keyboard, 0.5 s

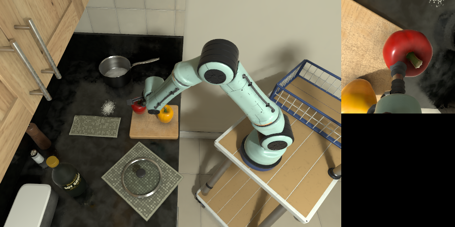R -128 901 703, -34 91 25, -60 -41 69, 0. Camera 1010, 1 81 59, 100 -1 0

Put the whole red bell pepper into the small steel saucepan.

> a10 r66 w20
